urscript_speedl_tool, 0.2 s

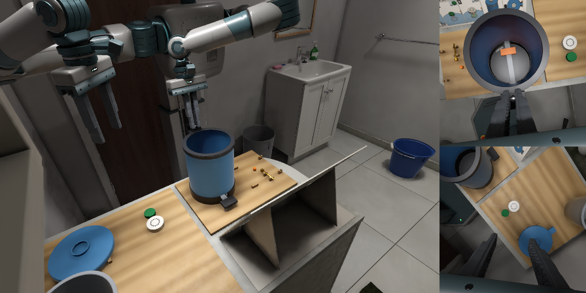R -295 280 508, 0 100 1, -23 1 -97, 60. L -110 403 748, 10 98 -18, -85 -1 -53, 11. Base. Camera 655, -3 56 83, 100 5 0

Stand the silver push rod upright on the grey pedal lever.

speedl(in_tool([0.000, 0.000, 0.000, 0.00, 0.00, 0.00]), a=5) # right
rq_move(134) # right
speedl(in_tool([-0.002, -0.001, 0.026, 0.00, 0.00, 0.00]), a=5) # left
rq_move(252) # left
set_base([0.000, 0.000, 0.00])
